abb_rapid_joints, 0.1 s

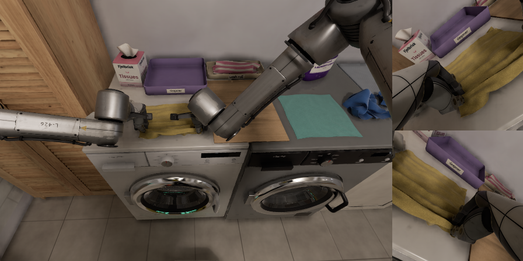R joints 105 30 -127 115 41 -54 132, 606 -9 18, -2 -1 -100, 100 1 -2, 0, tips 18 45 134, 26 57 135, 6 57 135, -11 52 131. L joints 67 63 -90 125 31 -67 95, 604 199 19, -2 0 -100, -100 -1 2, 0, tips 18 -47 132, 25 -61 135, 6 -60 135, -11 -56 131. Torso joints 705. Base. Head 0 49. Camera 134 1 550, 66 0 -76, 0 -100 0
T_ROB_R: MoveAbsJ [104.9,30.5,-126.9,115.4,40.7,-54.3,132.4], vmax, fine, tool0;
T_ROB_R: g_MoveTo 0.0;
T_ROB_R: Set_thumb [17.6,44.6,134.0];
T_ROB_R: Set_index [25.8,57.4,135.4];
T_ROB_R: Set_middle [6.5,56.9,135.3];
T_ROB_R: Set_ring [-11.2,51.7,131.4];
T_ROB_L: MoveAbsJ [66.7,63.0,-90.3,124.5,31.0,-66.5,94.8], vmax, fine, tool0;
T_ROB_L: g_MoveTo 0.0;
T_ROB_L: Set_thumb [18.1,-46.7,132.4];
T_ROB_L: Set_index [24.7,-60.7,135.4];
T_ROB_L: Set_middle [6.0,-59.7,134.6];
T_ROB_L: Set_ring [-11.1,-55.5,131.5];
Set_torso [704.7];
Set_base [0.0,0.0,0.0];
Set_head [0.0,48.8];

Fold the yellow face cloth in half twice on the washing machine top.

T_ROB_R: MoveAbsJ [104.4,30.3,-126.9,115.1,40.4,-54.3,132.4], vmax, fine, tool0;
T_ROB_R: Set_thumb [19.7,63.0,126.7];
T_ROB_R: Set_index [22.7,46.4,131.0];
T_ROB_R: Set_middle [6.1,51.5,132.9];
T_ROB_R: Set_ring [-11.2,52.1,131.4];
T_ROB_L: MoveAbsJ [66.2,62.7,-90.4,124.1,30.5,-66.3,94.9], vmax, fine, tool0;
T_ROB_L: Set_thumb [19.0,-60.0,127.2];
T_ROB_L: Set_index [23.5,-50.2,131.5];
T_ROB_L: Set_middle [5.8,-55.1,132.5];
T_ROB_L: Set_ring [-11.1,-56.0,131.5];
Set_base [0.1,0.0,0.0];
